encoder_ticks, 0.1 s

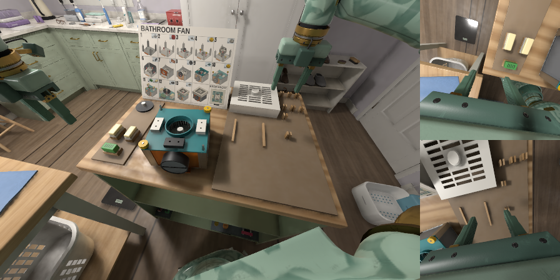R joints 129 61 -102 95 -120 124 19, 509 -369 1033, 0 0 -100, -49 -87 0, 60. L joints 127 42 -109 81 144 -111 44, 578 282 1014, 0 0 -100, -47 -88 0, 60. Torso joints 234. Base. Head -17 50. Camera 186 -22 1263, 61 -19 -77, -29 -96 0
3521,2747,883,3132,684,3464,2269,60,3498,2528,810,2974,3690,786,2553,60,234,0,0,2048,1855,2618

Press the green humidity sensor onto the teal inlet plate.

3522,2747,884,3133,684,3464,2269,60,3499,2529,810,2975,3690,786,2554,60,234,15,0,2048,1856,2618
